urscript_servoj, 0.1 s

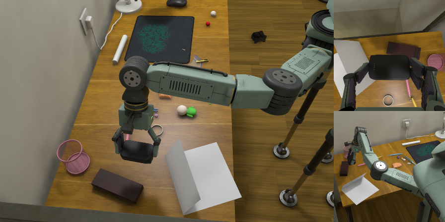R joints -61 106 88 63 -82 -96 95, 795 386 156, 6 36 -93, 99 -11 2, 95. Torso joints 541. Camera 615 789 888, 12 -60 -79, -99 -11 -7
servoj([-1.0616, 1.8515, 1.5337, 1.1012, -1.4288, -1.6833, 1.6645])
rq_move(52)
set_torso([0.541])

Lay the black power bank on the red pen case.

servoj([-0.9533, 1.8138, 1.5679, 0.8679, -1.3403, -1.5649, 1.9447])
rq_move(71)
